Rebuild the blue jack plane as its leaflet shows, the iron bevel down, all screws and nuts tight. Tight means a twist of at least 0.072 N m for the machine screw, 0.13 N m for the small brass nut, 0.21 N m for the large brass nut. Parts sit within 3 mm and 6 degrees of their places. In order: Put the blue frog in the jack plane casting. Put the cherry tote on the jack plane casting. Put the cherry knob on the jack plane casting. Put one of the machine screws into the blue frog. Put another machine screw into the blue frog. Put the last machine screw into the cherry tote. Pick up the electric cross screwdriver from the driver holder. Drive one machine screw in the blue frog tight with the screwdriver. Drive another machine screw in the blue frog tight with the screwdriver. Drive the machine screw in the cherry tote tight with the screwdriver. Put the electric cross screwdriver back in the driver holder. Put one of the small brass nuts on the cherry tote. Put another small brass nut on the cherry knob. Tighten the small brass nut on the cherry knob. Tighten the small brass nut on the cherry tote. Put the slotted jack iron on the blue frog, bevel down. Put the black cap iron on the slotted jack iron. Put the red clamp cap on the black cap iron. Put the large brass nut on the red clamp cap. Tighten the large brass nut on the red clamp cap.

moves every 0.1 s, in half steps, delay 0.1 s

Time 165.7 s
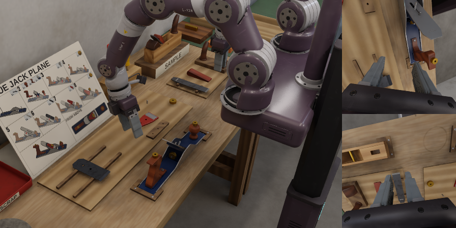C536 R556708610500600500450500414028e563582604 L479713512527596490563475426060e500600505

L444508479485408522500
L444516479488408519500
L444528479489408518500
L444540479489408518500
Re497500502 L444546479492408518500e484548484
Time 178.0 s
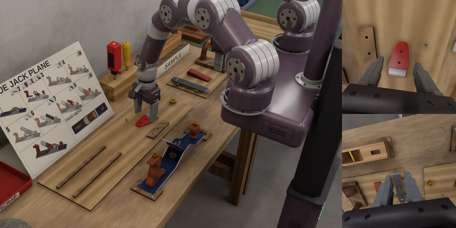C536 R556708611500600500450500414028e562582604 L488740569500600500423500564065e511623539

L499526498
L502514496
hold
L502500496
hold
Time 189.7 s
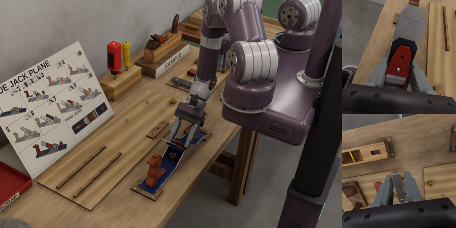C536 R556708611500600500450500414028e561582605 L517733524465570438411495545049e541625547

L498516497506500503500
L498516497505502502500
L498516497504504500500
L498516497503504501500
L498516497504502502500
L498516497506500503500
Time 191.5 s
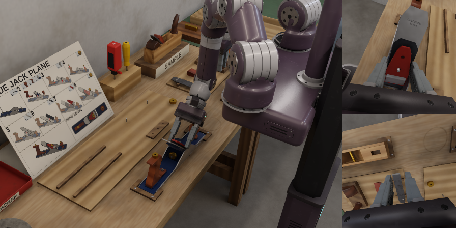C536 R556708610500600500450500414028e561582605 L517733524465570437410493542049e540625547

L496520498506504499500
L496520498504504500500
L496518498504506500500
L495518496504506500500
hold
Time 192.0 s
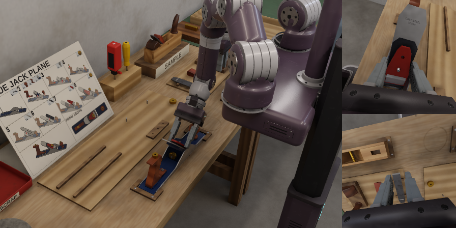C536 R556708611500600500450500414028e561582605 L517733524466570437410496544049e540625547

L495518496505504502500
L495518496506502503500
L495518496506500506500
hold
hold
L497514499511500503500
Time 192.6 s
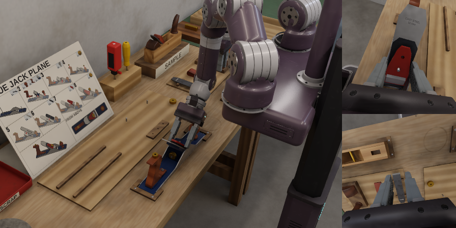C536 R556708611500600500450500414028e561582605 L517733524466570437410496544049e540625547

L499510503514500501500
L502506508515500498500
L505500513515500498500
L507496517515500498500
L507494517514500497500
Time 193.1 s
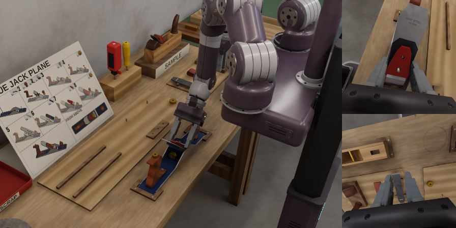C536 R556708610500600500450500414028e562582605 L517733524466575443411494545049e540622546

L506496515
hold
hold
L504502511502500499500
L503504514
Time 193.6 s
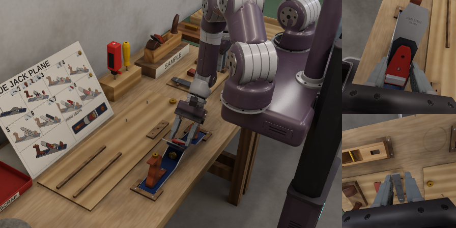C536 R556708610500600500450500414028e562582605 L518732525467578446411493544049e540619545

L502506512503502501500
L502510512503502501500
L501512511
L500512509
L501510511
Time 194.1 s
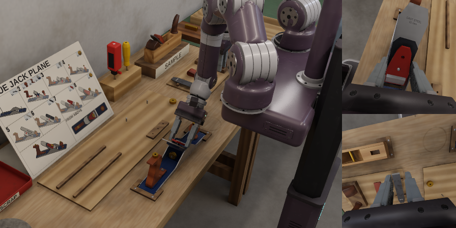C536 R556708610500600500450500414028e562582605 L517733525466576444411493545049e540621546

hold
hold
L501510511503502501500
L501508511498502504500
L500508509496502505500
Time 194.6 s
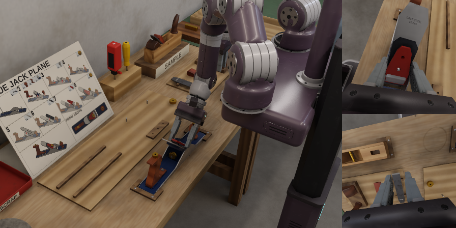C536 R556708610500600500450500414028e562582605 L517733525466574443411493544049e540622546

L500510509496502505500
hold
hold
hold
L497516506
L494520506
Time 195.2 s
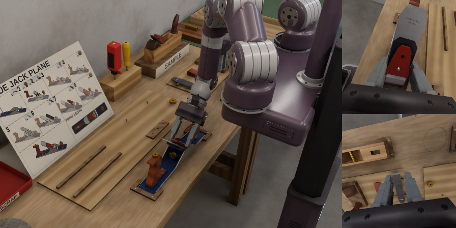C536 R556708610500600500450500414028e562582605 L517733525464570438411493545049e541625547

L493522504
L493524504
L492524502
hold
hold
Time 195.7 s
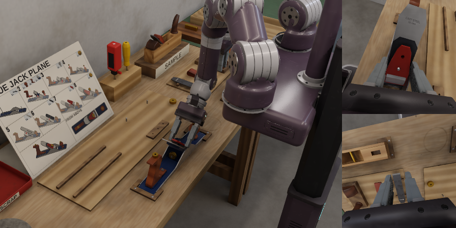C536 R557708610500600500450500414028e561582605 L517733525465570438410495544049e541625547

L496522505
L497518506509504500500
L499514510512504498500
L500510512514504497500
L503504514513504495500
L505500518512502493500
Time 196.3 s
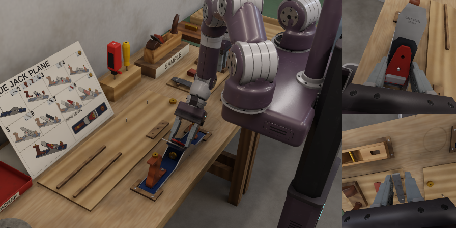C536 R556708610500600500450500414028e561582605 L517733525466572440411495545049e541623547

L507496521510500494500
L507496521509502495500
L506498519
hold
hold
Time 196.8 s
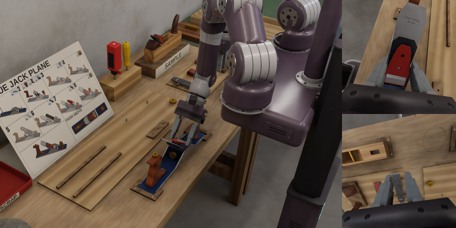C536 R556708610500600500450500414028e562582605 L518732525468576444411496546049e540620546

hold
L505504518504500500500
hold
L505506520505498502500
L505508520505498502500
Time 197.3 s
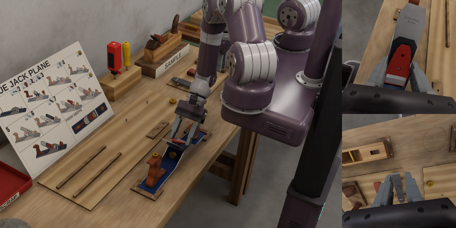C536 R556708610500600500450500414028e562582605 L518732526467575443411495545049e541621546

L504512519
L503514517
L503514517
L503512517
L503512517
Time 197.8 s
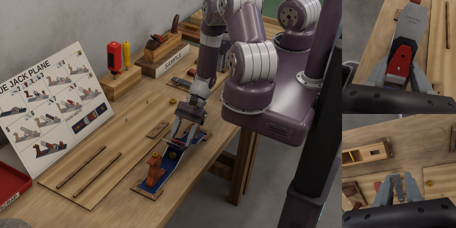C536 R556708610500600500450500414028e561582605 L518733525467574442410495544049e541622547

L503512517506502499500
hold
hold
L502512515503502501500
L502512512497502502500
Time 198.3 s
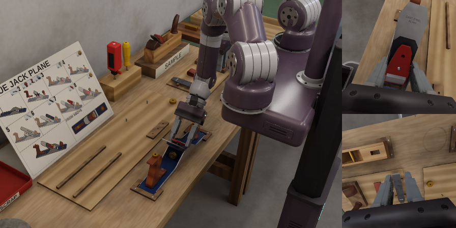C536 R556708610500600500450500414028e561582605 L518733525467573441410495544049e540623547

hold
L502512512504504500500
hold
hold
L499516510
